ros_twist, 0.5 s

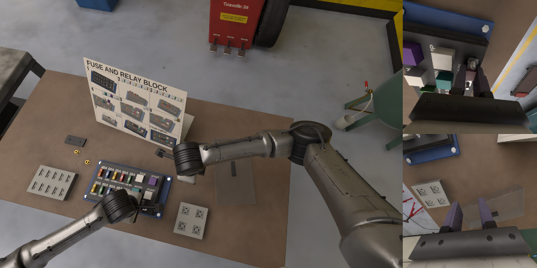R 338 0 1004, 0 0 -100, 91 -41 0, 35. L 267 219 909, 1 0 -100, -91 41 -1, 18. Base. Head -11 69. Camera 215 -11 1661, 36 -7 -93, -20 -98 0

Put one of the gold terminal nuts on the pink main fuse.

right_twist: {linear: {x: 0.000, y: 0.000, z: 0.000}, angular: {x: 0.00, y: 0.00, z: 0.00}}
right_gripper: {position: 0.035}
left_twist: {linear: {x: 0.000, y: 0.000, z: 0.016}, angular: {x: 0.00, y: 0.00, z: 0.00}}
left_gripper: {position: 0.033}
cmd_vel: {linear: {x: 0.000, y: 0.000}, angular: {z: 0.000}}
head: {pan: 0.00, tilt: 0.00}
